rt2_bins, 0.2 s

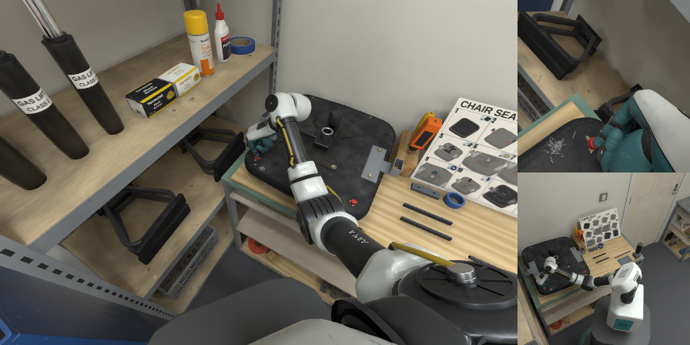R 578 -211 117, 0 0 -100, 53 85 0, 0, tips 21 44 80, 17 48 124, 6 43 74, -10 41 66, -22 39 60. Base. Head -20 50. Camera 72 -29 677, 59 -22 -78, -34 -94 0

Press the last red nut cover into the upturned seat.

0 126 121 145 129 128 117 255 128 128 128 128 129 128 128 128 128 128 128 128 128 128 128 128 128 128 128 128
